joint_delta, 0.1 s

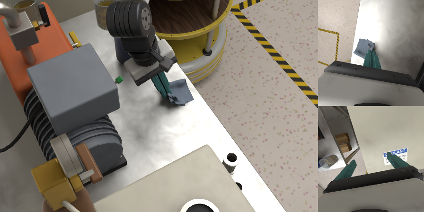R joints -34 21 1 93 -8 71 38, 504 96 260, 0 0 -100, 0 -100 0, 110. L joints 40 55 -21 54 -7 67 41, 469 729 34, -25 18 -95, 97 0 -25, 2. Camera 772 1207 890, -27 -45 -85, -87 49 1

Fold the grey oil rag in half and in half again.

L499503500497500502501498
